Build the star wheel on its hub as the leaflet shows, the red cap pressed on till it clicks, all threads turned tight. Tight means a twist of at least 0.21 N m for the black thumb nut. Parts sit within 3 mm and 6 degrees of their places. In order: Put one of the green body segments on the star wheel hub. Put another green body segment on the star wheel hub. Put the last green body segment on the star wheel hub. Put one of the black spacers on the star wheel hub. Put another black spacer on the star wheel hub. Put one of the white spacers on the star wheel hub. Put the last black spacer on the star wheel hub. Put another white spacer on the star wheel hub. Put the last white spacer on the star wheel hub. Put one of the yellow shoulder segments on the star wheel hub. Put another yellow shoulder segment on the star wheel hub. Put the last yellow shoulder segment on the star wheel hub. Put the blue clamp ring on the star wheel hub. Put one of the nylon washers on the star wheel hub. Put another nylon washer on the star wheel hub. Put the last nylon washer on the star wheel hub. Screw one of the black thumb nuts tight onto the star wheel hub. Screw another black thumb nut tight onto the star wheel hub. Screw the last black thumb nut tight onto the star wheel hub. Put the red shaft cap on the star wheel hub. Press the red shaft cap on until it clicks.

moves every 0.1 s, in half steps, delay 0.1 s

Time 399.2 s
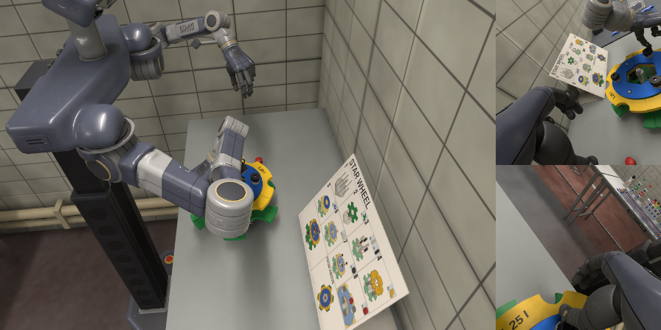C544 R450702420499600500411499454033t520528624i524576625m507576625r490543556l478542551e477639363 L479666509511598482450520584063t515492624i524414625m506415625r490460566l478461559e398644577

R509474503500480500500i499500500m498500500e516448528
R535482510500480500500i498500500e518456534
R554494520500480500500m498500500e517458541
R548502521e514474539
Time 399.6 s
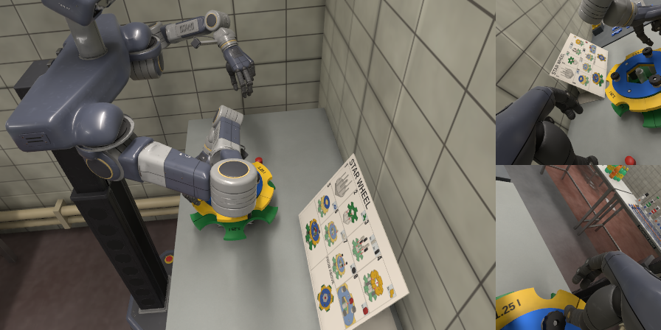C544 R452697423499600500420499440033t516529624i523576625m506576625r490543556l478542551e480631369 L478666510511598482450521584063t515492624i524414625m506415625r490460566l478461559e398644577

R529506519i499500501e508494523
R511514509e504508514
R500522500m499500500e503508508
R494522494e501512504
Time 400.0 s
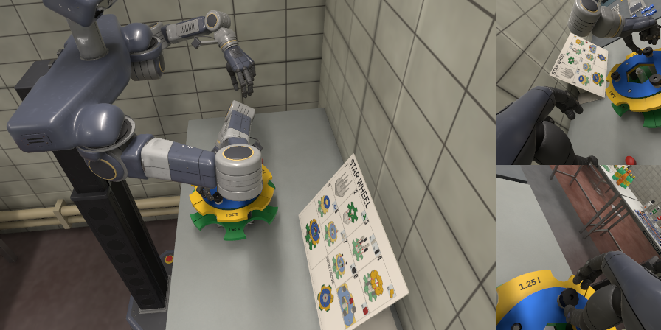C544 R460699427498600499423498436033t516529624i521576626m505576625r490543556l478542551e482629375 L479666510511598482450521584063t515492624i524414625m506415625r490460566l478461559e398644577

R493518493
R494510494
hold
hold
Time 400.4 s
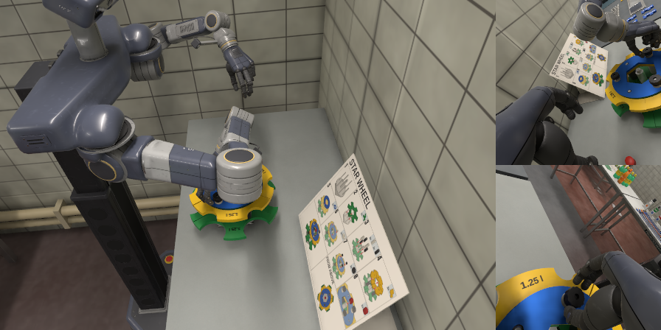C544 R459702426499600499423499436034t516528624i521576626m504576625r490543556l478542551e482631375 L479666510511598482450521584063t515492624i524414625m506415625r490460566l478461559e398644577

hold
hold
R498500497
R497500495
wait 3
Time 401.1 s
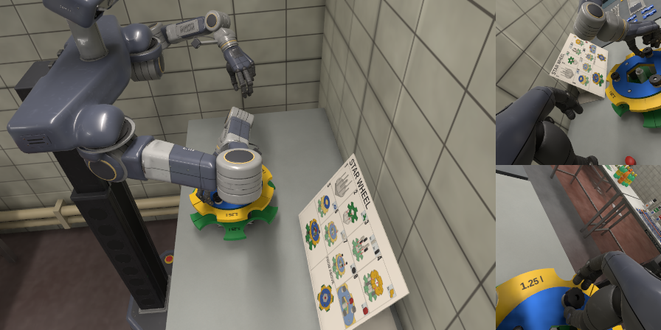C544 R459702426499600499423499436035t516527624i521576626m504576625r490543556l478542551e482631374 L479666510511598482450521584063t515492624i524414625m506415625r490460566l478461559e398644577

Rt499499500i503495500m502496501r500498510l501497509
R497500495
Ri502494500m502495500l500499507
Ri500494500m501494500
Ri500493500m500494500
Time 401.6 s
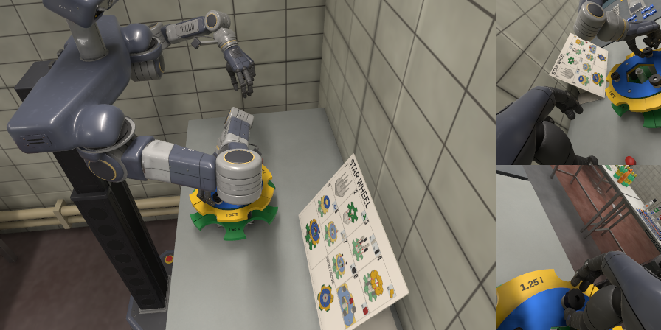C544 R459702425499600499423499436032t515525625i524571626m506572626r490541565l479539559e482631374 L479666510511598482450521584063t515492624i524414625m506415625r490460566l478461559e398644577

Ri500493500m500494500
Ri500493500m500494500
Ri500498500m500494500
Ri500497499m500499499
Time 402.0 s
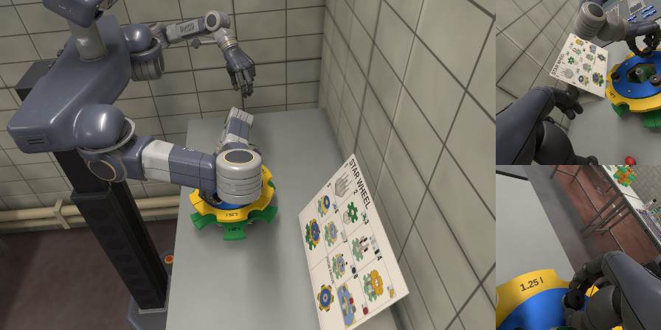C544 R459702425499600499423499436025t515525625i524564626m506564626r490541566l479539559e482631374 L478666510511598482450521584063t515492624i524414625m506415625r490460566l478461559e398644577

Rt502517496i498490497m500493497r500500499l500500499
Rt503529490i497485495m499488494r500500497l501500497
R497500499500506500500t503530489i497484494m499487494
R497500499500542500500i498483494m499486494r500500497l501501497
R496500498500582500500i498482494r500500497l500500498e473508434
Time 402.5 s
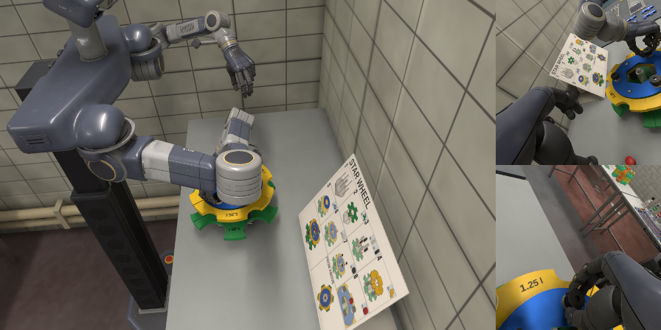C544 R459703426499600499419499441021t514528624i524563626m506563625r490541563l479539557e482631374 L479666510511598482450521584063t515492624i524414625m506415625r490460566l478461559e398644577

R496500498500600500500t506532488i497481493m500485493l500500498
R496500498499604498500t509535485i495480492m500483492r500500497l500500498e451504415
R496500501499604498500t512539482i495479491m500481490l500501498
R498500501500604500500r500501497l500501498e432500415
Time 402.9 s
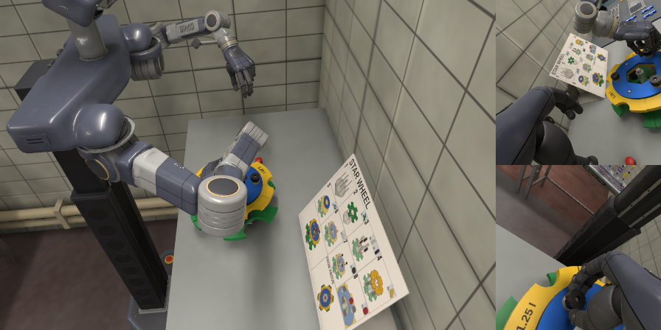C544 R459703425499600499401499512019t508528624i524560625m506563625r490541560l479540554e474632357 L478666510511598482450521584063t515492624i524414625m506415625r490460566l478461559e398644577

R498500501500604500500t515539482i496481492l500501498
R498498501499598498500t518539482m496479490l500501498e423490426
R499498503499562498500t522538482m495478489r499501498
R501498502
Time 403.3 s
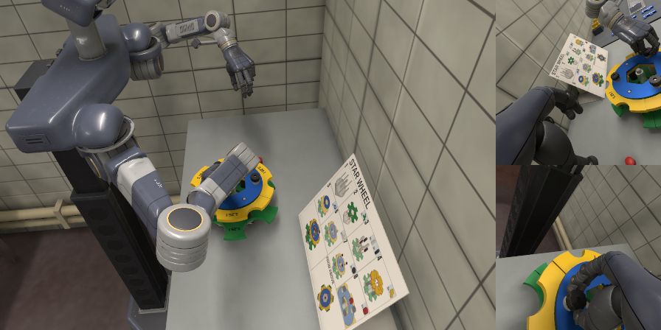C544 R458703425498600499433499574016t502530622i526557625m510564625r490541557l478541552e458632340 L478665510511598482450521584063t515492624i524414625m506415625r490460566l478461559e398644577

R501498502502504499500t526539482m496477489r499501499
hold
Rt527539481i494483492m495476488
Rt518531489i495486494m494480491
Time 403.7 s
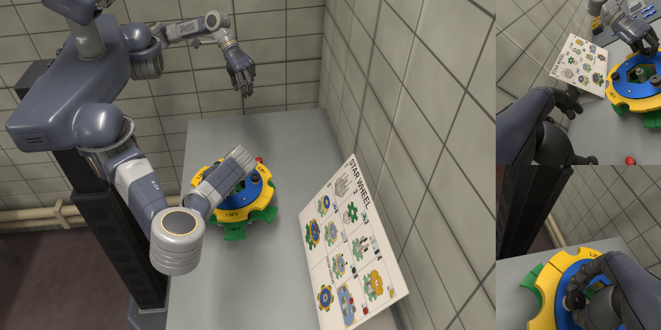C544 R459703426498600500436499577016t504530623i526557625m511564625r490542556l478541551e456632338 L479666510511598482450521584063t515492624i524414625m506415625r490460566l478461559e398644577

Rt507511498i498495498m498494498
Rt499500500i501500500m503500500
Rt499499500i500502500m502502500
Rt500498500i500503500m502503500
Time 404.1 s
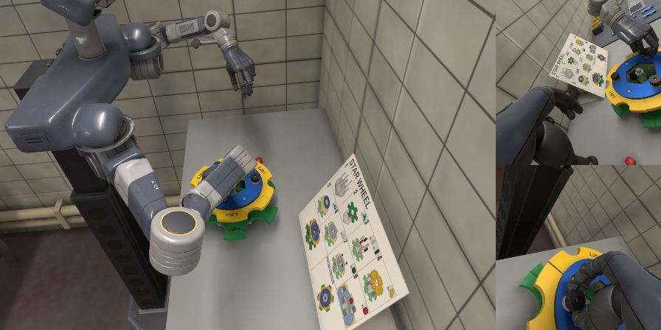C544 R459703426498600500436499577020t503528623i527559625m511565626r489542556l478541551e456632338 L478666510511598482450521584063t515492624i524414625m506415625r490460566l478461559e398644577

Rt501497499i500503499m501504499
Rt506490500i499514499m499511499r500500503l500500503
Rt509490501i499518499m498510500r500499504l500499503
Rt509493501i498514500m497506500r500498507l501498506
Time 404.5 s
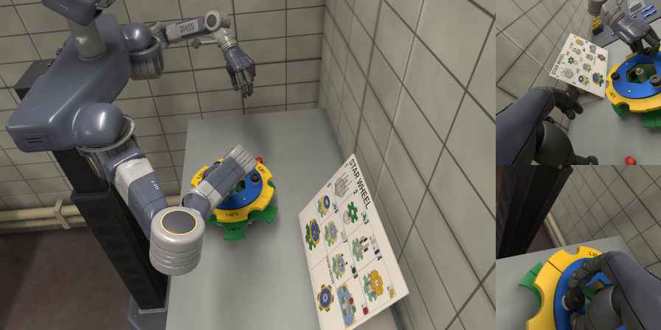C544 R459703426499600500436499577035t506521623i527569625m511573625r490542558l478541553e456631338 L479666510511598482450521584063t515492624i524414625m506415625r490460566l478461559e398644577

Rt506498501i498504501m496501501r500500504
R497500499500492500500m497500500r500500503l500500503
R499500498500454500500r500500502l500500502e543500532
R499500498500412500500t501500500i499499500
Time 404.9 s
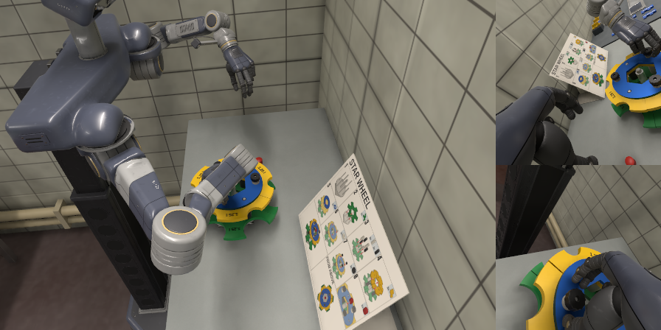C544 R459703426499600500431499572045t514517624i524577625m507577625r490541563l478540558e456632338 L478666510511598482450521584063t515492624i524414625m506415625r490460566l478461559e398644577

R498498501500392500500r500500502e583508582
R497498499501390502500l501500501e577500595
R497498499501390502500r500499501
R496500498500398500500e554492589
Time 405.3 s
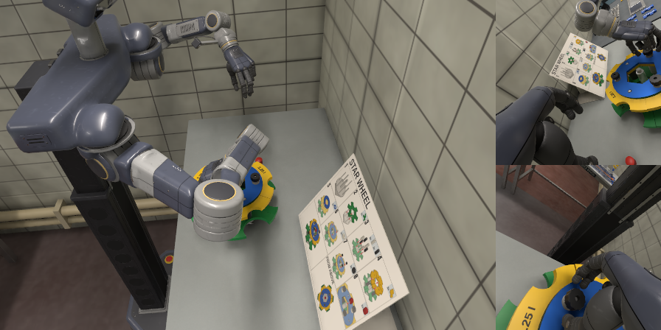C544 R459702426498600500400498501045t514517624i524577625m507577625r490541565l479539559e472632355 L479666510510598482450521584063t515492624i524414625m506415625r490460566l478461559e398644577

R496500498500436500500
hold
hold
hold
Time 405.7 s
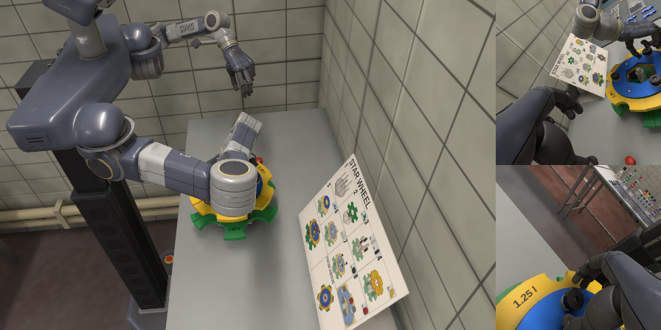C544 R459702426498600499407498463045t514517624i524577625m507577625r490540566l479539559e479632367 L478666510511598482450521584063t515492624i524414625m506415625r490460566l478461559e398644577

hold
hold
R498500501
hold
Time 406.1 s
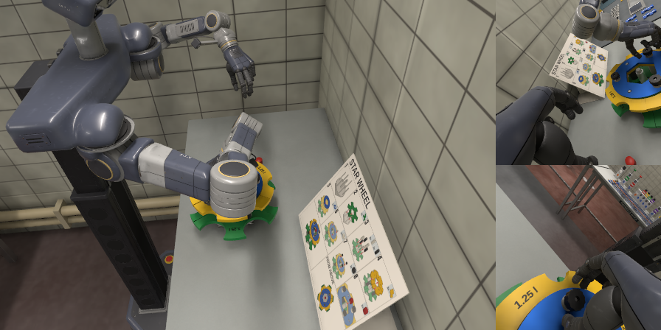C544 R459703426498600499407498463045t514517624i524577625m507577625r490540566l479539559e479632367 L479666510511598482450521584063t515492624i524414625m506415625r490460566l478461559e398644577

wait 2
Rt501505500i500495500m500495500
R501498497
Ri500495500
Rt500503500i500495500m500495500
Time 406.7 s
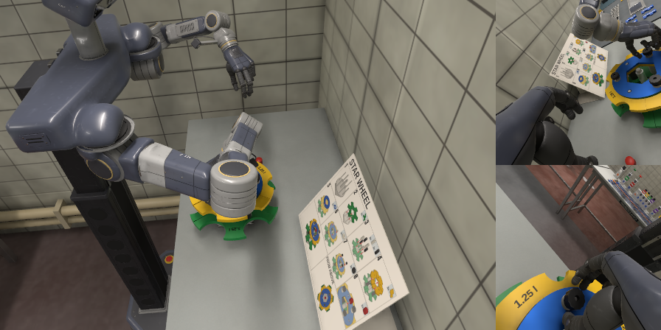C544 R459703426498600499407498463038t515520624i524573625m507573625r490540566l479539559e479632367 L479666510511598482450521584063t515492624i524414625m506415625r490460566l478461559e398644577

Rt500503500i500495500
Rt500503500i500495500m500495500
Rt500503500i500495500m500495500
Rt500503500i500495500m500495500
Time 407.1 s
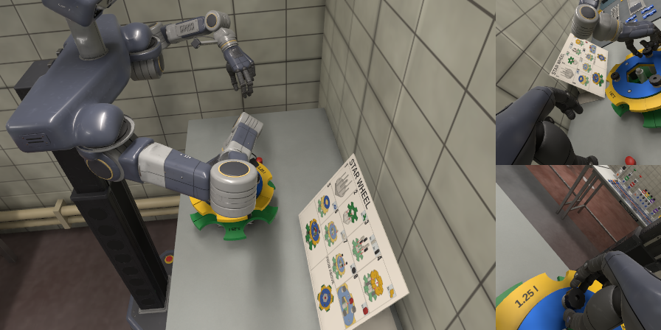C544 R459702426498600499407498463029t515524624i524567625m507568625r490540566l479539559e479632367 L479666510511598482450521584063t515492624i524414625m506415625r490460566l478461559e398644577

Rt500504500i500495500m500495500
Rt500505499i500497499m499497499
Rt502521494i498490497m499491496r500501498l500500498
R499500498502506499500t504534486i497483493m499484492r500500497
R497498499500546500500t504538483i497481492m499482491l501500497
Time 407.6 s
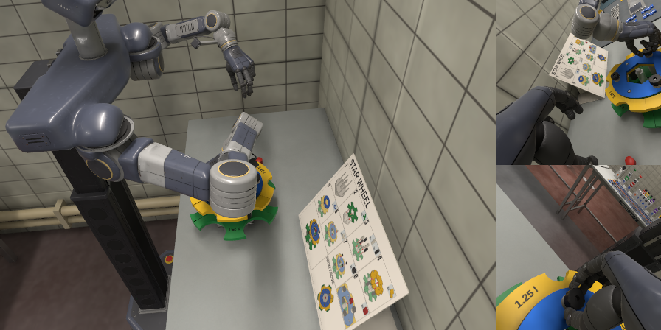C544 R459702426498600499407498463023t515526624i524564625m506564625r490540565l479539559e479632367 L478666510511598482450521584063t515492624i524414625m506415625r490460566l478461559e398644577

R497498499499588498500t505538483i497479492m499481491r500500497e459506427
R496498501499608498500m499480491r500500497l501501498e441500407
R496498505502604499500t509536484i497482493m499479490l500500498e435496411
R498498508502566499500t514536484i498486494m498478490r500500497l500500498
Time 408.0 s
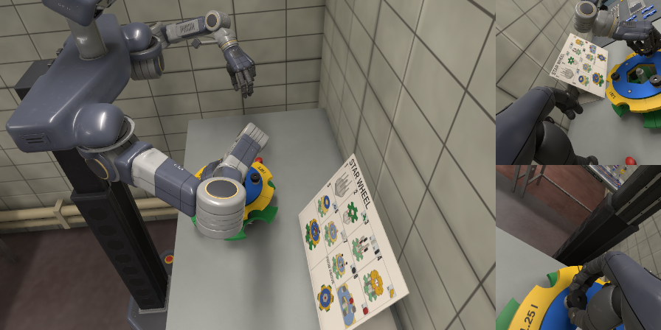C544 R459703424499600499401499516018t508529623i523559624m507565625r490540562l479540556e471632354 L479666510511598482450521584063t515492624i524414625m506415625r490460566l478461559e398644577

R502498511502526499500t519536484i498488495m497477489l500500498
Rt521537484i498490496m498476489r500501497l500501498
R501496509500504500500
Rt519535484i495486494r500501498l500501498
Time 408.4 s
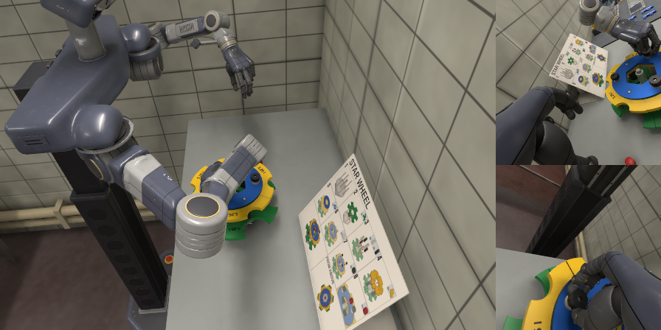C544 R459703425498600499410499543016t506531622i525558624m505565625r490540559l478540553e466632347 L478666510511598482450520584063t515492624i524414625m506415625r490460566l478461559e398644577

Rt517536483i494482492m494477488r500501499
R497498499502506499500
R498498497500532500500t516537483i495479491r500501499l500501499
R496498498500554500500t517537482m501484492r500501499
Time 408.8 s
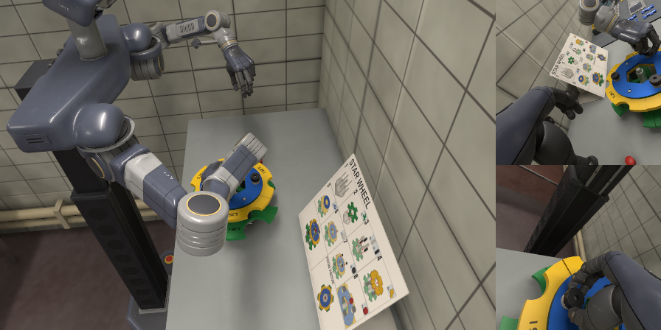C544 R459703426499600500411499545018t510530623i526562626m504561624r490541557l478541551e466632347 L478666510511598482450521584063t515492624i524414625m506415625r490460566l478461559e398644577

R495498496500542500500i493477489m503488494r500501499e467494469
hold
hold
hold
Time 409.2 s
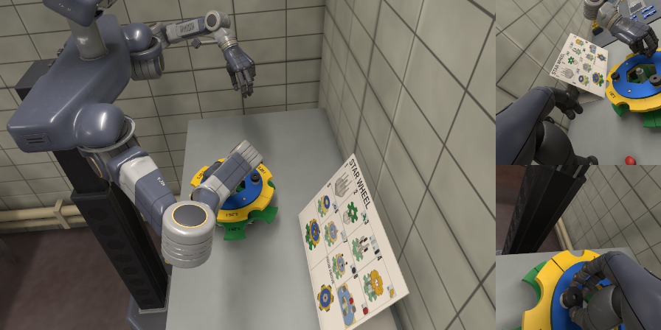C544 R460703426499600500426499567016t509531623i523565626m504558623r490542556l478542551e460632341 L479666510511598482450521584063t515492624i524414625m506415625r490460566l478461559e397644577

R490498492498490501500t514526490i500480493m500492496 L500520493503504501500t500496500i500505500m500504500
R489498491500482500500t504509498i501493499m500498499 L504544488507508503500t500495500i500506500m500505500
R489498491500482500500t498499500i501501500m500502500 L512568485509510503500t500495500m500505500e529518500
R491498489498484501500t498498500i500502500m500504501 L515586483509510503500t500496500i500505500m500505500e532520498
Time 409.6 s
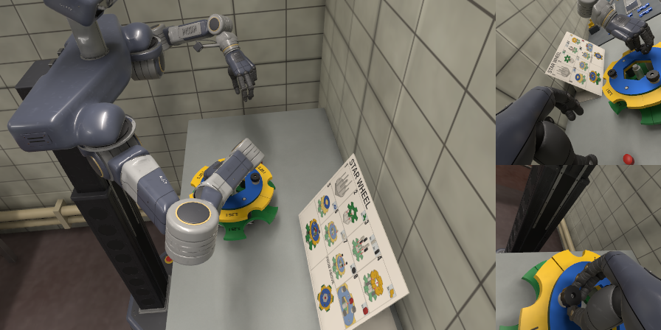C544 R460703427499600500422499562016t512531623i521565626m505557623r490542556l478542551e461632342 L480671510509598484453518586056t515489624i524418625m506418625r490460566l478461559e400646577

R491496489498490501500t499498499i500503499m500505500 L515594483508510504500t500496500e534530494
R492492491t500497499i500503499m500505500 L516598485509508503500t500492500i500504500m500503500e535534491
R495476492500502500500t502488500i501511499m500515501r500500503l501498503 L518600483508508502500t500498500i500501500m500501500e538532489
R498458489501508502500t504477501i502518500m501524501r500499503l500499504 L518600483508510502500t500493499i500504500m500504500l501500499
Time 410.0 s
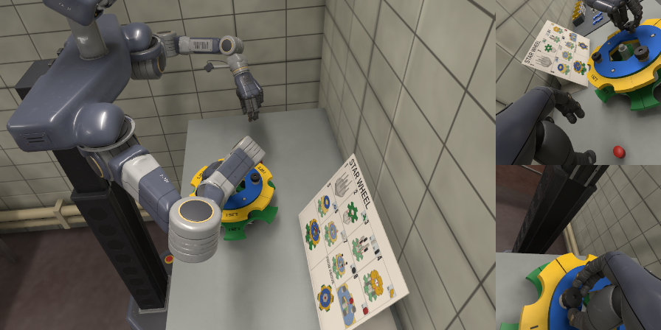C544 R459702426499600500418499557025t510527623i521569625m505563624r490542556l478542551e462632343 L484692507504599490458511590046t515484624i524423625m506423625r490460566l478461559e407652575

R507454481502518503500t504481501i502514500m501523501r500498507l501498505 L518600483508510502500t500502500i500499500m500499500l501500500
R516460470502530503500t503491500i502507500m501511500r500499504l500499503e451478463 L519598485508510502500e541534483
R521466460504536502500t501499500i501501500m501501500r500499503e438478457 L516590487508510502500l500500501e539526484
R522470457504536502500r500500502l500500502 L511578491508508502500
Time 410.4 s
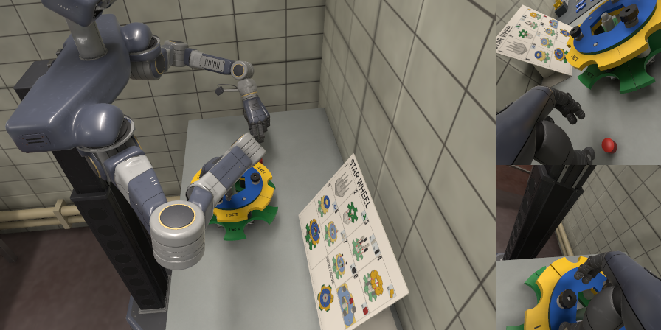C544 R461693422497600501427497568065t514507624i523586625m506588625r490541562l478540556e455627337 L488714504502600495465505594044t515482624i524424625m506423625r490460566l479461559e415660572

R521472455505536504500 L506560494506506501500
R521472455505536504500t500501500r500500502 L501542497503504501500
R524472456504536502500r500500502l500500502e435486474 L497520499
R524472456504536502500 L497504499502500499500
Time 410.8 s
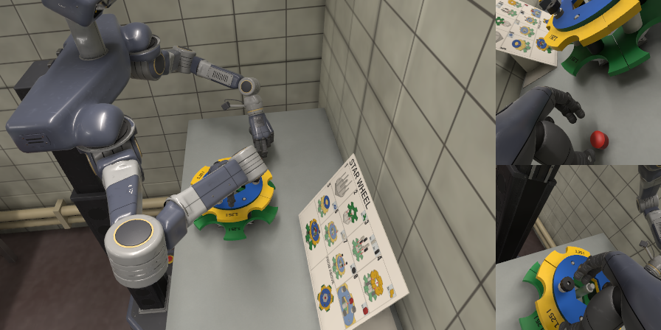C544 R466686413496600506448492585063t515507624i523586625m507586625r490541564l478540558e440626329 L490728503500600499470501595046t515483624i524423625m506422625r490460566l479461560e420665569

R522472457504536502500 L498498501
R521474455506536501500r500500501l501499501
R522474454504536499500e444488491
R522472457504536499500
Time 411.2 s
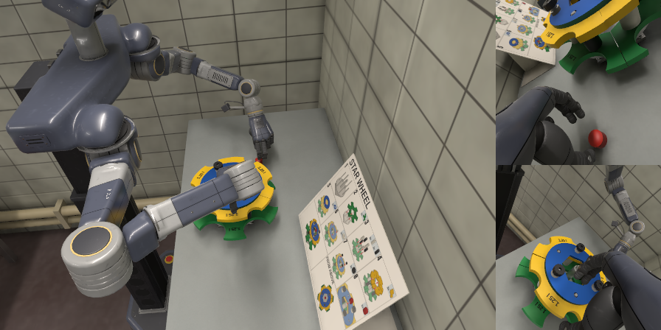C544 R472680403497599511474489596063t515508624i523586625m507586625r490540566l478539559e425624325 L490729503500600500470500595046t515483624i524423625m506422625r490460566l479461560e420665569

R522472457504536499500
R522474457506536501500
R521474455504536499500e455490501
R522472457504536499500e455488501
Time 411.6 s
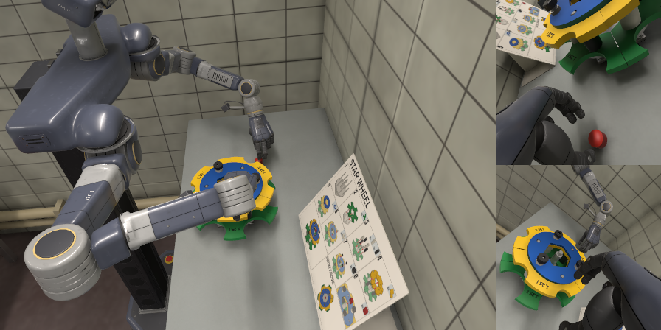C544 R477674393500599515501485599063t515508624i523586625m507586625r490540566l479539560e413622324 L490729503500600500470500595046t515483624i524423625m506422625r490460566l479461560e420665569

R522472457504536499500e459488503
R520474458504536499500e461504502
R518476462503536498500e462522501
R515480468505532497500e463512503
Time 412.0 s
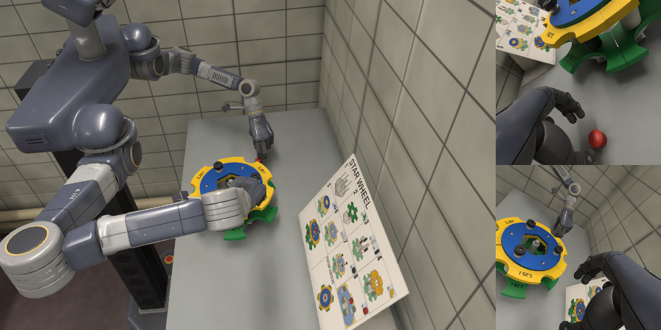C544 R483669384505598518528481594063t515508624i523586625m507586625r490540566l479539560e404621324 L490729503500600500470500595046t515483624i524423625m506422625r490460566l479461560e420665569

R507488481503520498500e481502503
Re494498502
hold
hold
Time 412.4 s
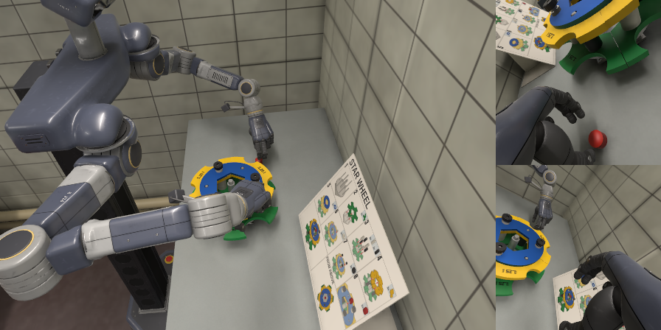C544 R485666379509598519542479588063t515508624i523586625m507585625r490540566l479539560e399623325 L490729503500600500470500595046t515483624i524423625m506422625r490460566l479461560e420665569

hold
hold
R497498502
L497498499
R497498502
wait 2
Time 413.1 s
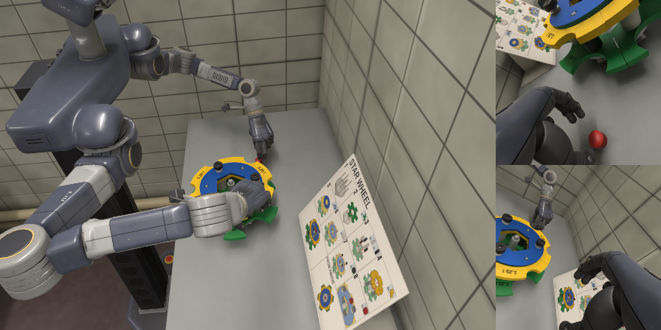C544 R485666380509598519542479588063t515508624i523586625m507585625r490540566l479539560e399622325 L490729503500600500470500595046t515483624i524423625m506422625r490460566l479461560e420665569

L496516501t500495500i500504500m500504500
L494532502t500494500i500505500
L497538502498498501500m500504500e500514493
L498534501t500495500i500504500m500504500
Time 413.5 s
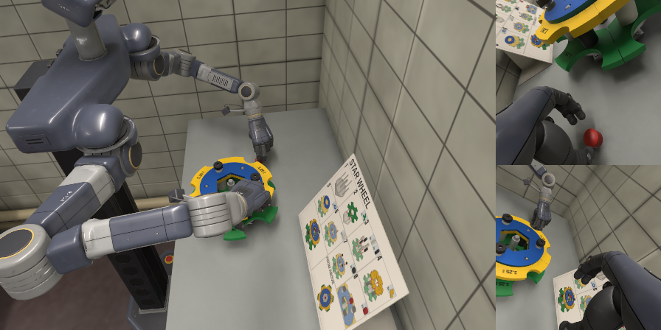C544 R485666380509598519542479588063t515508624i523586625m507585625r490540566l479539560e398622325 L489733503500600500470500595038t515479624i524427625m506426625r490460566l479461560e420667568

L497528499500500500500t500496500i500504500m500504500
L497522499t500496500i500504500m500504500
L498512501t500496500i500504500m500504500
Lt500496500i500504500m500504500
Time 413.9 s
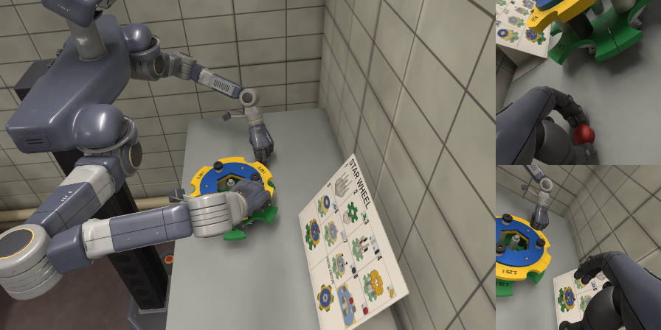C544 R485666380509598519542479588063t515508624i523586625m507585625r490540566l479539560e398622325 L489739503500600500470500595028t515474625i524431625m506430625r490460566l479461560e420670566

Lt500495500i500504500m500504500
Lt500498500i500505500m500504500
Lt500493498i499503499m500502499
Lt502478492i498509497m499509496r500500498l500500498
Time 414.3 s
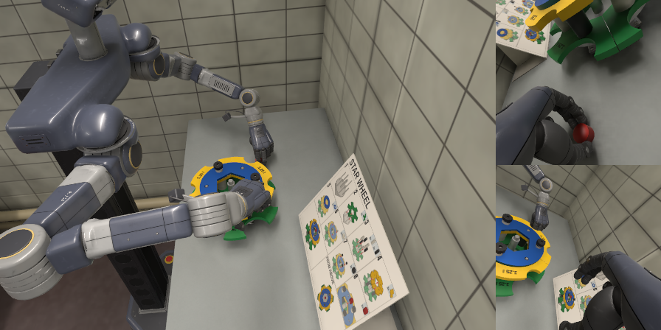C544 R485666380509598519542479588063t515508624i523586625m507585625r490540566l479539560e398622325 L489739503500600500470500595023t515473625i524435626m506434625r490460566l479461560e420670566

Lt504464484i497515494m499515493r500500497
Lt505462482i497519493m499518492l501500497
L497494499i498520493m500519492r500500497
L497490499t504464483r500500497l501499497
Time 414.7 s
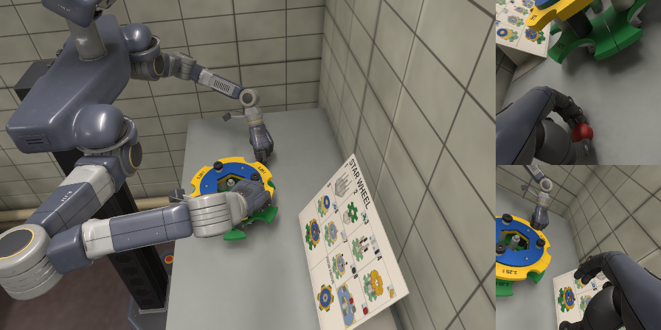C544 R485666380509598519542479588063t515508624i523586625m507585625r490540566l479539560e398622325 L489739503500600500470500595019t516468624i523435625m505434625r491460563l479461557e420670566

L498480501
L498466501r499500497l500500498
L496444498l500500498
L496424493m498519491r500499497l500500498e507462517
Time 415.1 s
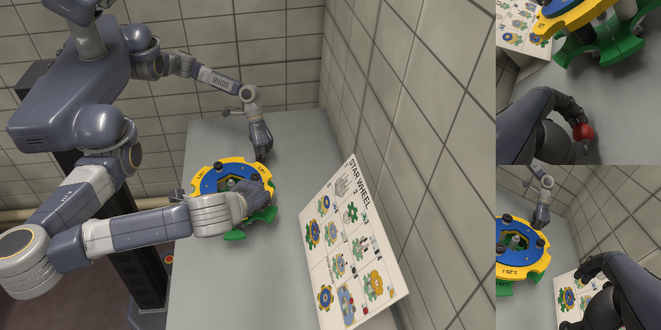C544 R485666380509598519542479588063t515508624i523586625m507585625r490540566l479539560e398622325 L489733503500600500470500595019t515469624i525436625m507434625r490460560l479460554e419668567

L492410481e512456518
L486406468r500499498l500499498e517456515
L481412453e524460511
L477422439e534466504
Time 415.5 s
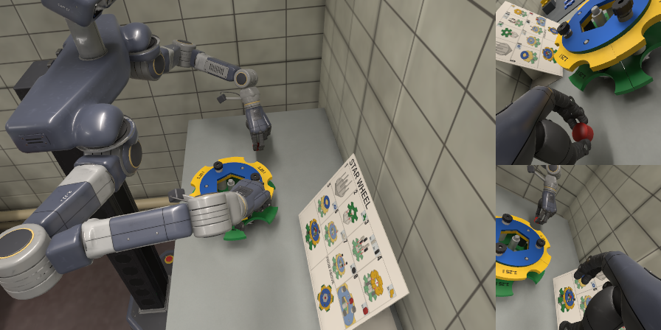C544 R485666380509598519542479588063t515508624i523586625m507585625r490540566l479539560e398622325 L487714497500600500469500595019t515469624i525436625m506434625r490459557l479459552e421659571

L472434428t505464482r499498499l500499499e544472497
L469444420e554474491
L467456414e563482480
L467466409e572484472
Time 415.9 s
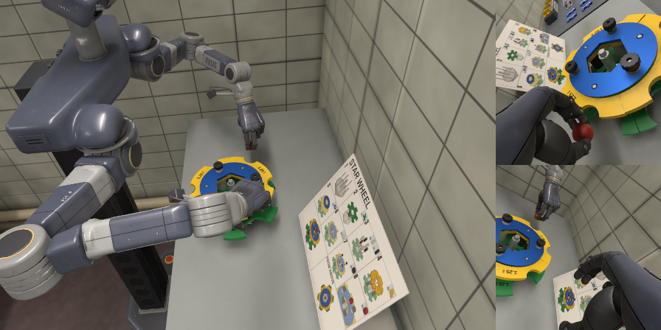C544 R485666380509598519542479588063t515508624i523586625m507585625r490540566l479539560e398622325 L481700481500600500470500595019t515469624i525436625m506434625r490457556l478458551e431652571

L466470408
L465472406
L465474406
L464478409500500500500
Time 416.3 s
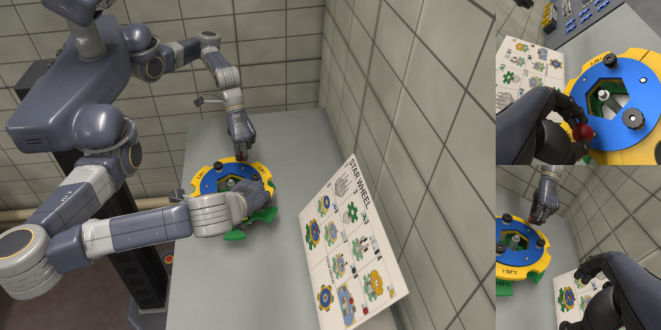C544 R485666380509598519542479588063t515508624i523586625m507585625r490540566l479539560e398622325 L474694460500600500470500595019t515468624i525436625m506434625r490457556l478458551e448649563

L468484418e574490430
L472494432
L483512459
L490526485t506464483i496520492
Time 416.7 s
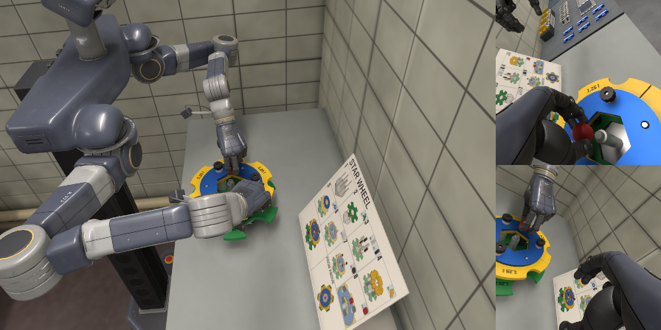C544 R485666379509598519542479588063t515508624i523586625m507585625r490540566l479539560e398622325 L468692443500600501470499595019t515468624i525436625m506434625r490457556l478458551e464648547

L496520501
hold
hold
L498500501
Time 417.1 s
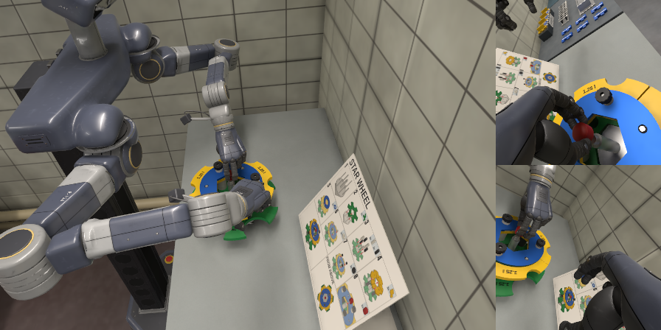C544 R485666380509598519542479588063t515508624i523586625m507585625r490540566l479539560e398622325 L468695443500600500470500595019t516469624i525436625m506434625r490457556l478458551e465651545

hold
hold
L497512507499500498500
L495522511
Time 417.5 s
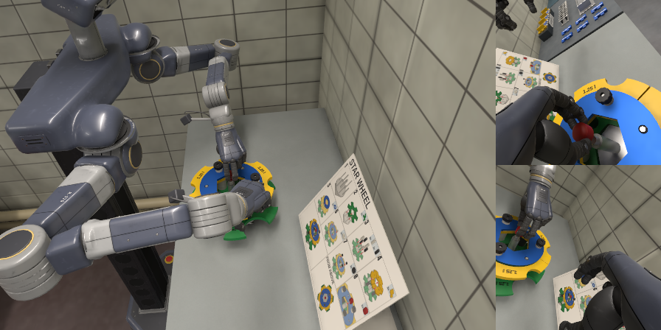C544 R485666379509598519542479588063t515508624i523586625m507585625r490540566l479539560e398622325 L468696442500600500470500595019t516469624i525436625m506435625r490457556l478458551e465651545

L494522509
L496516505
L497514502
L498514501
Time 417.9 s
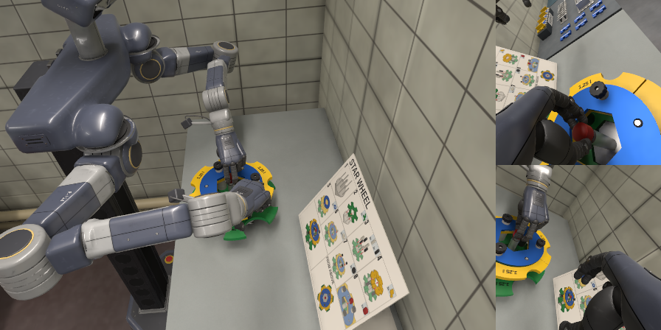C544 R485666380509598519542479588063t515508624i523586625m507585625r490540566l479539560e398622325 L467700444501600500470500595019t516469624i525436625m506435625r490457556l478458551e463654547

L498508501
hold
hold
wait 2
L498498504
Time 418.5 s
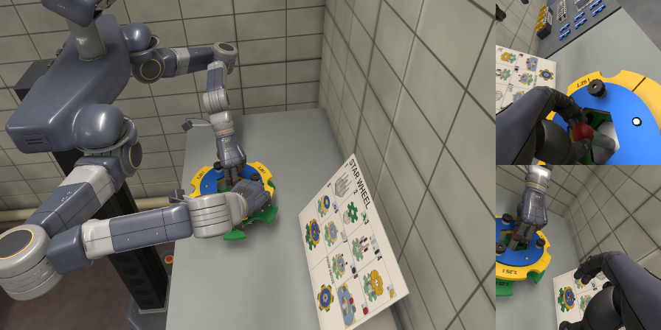C544 R485666379509598519542479588063t515508624i523586625m507585625r490540566l479539560e398622325 L467702444500600500470500595019t516469624i525436625m506435625r490457556l478458551e462655547

hold
hold
hold
L497506502
L497510502
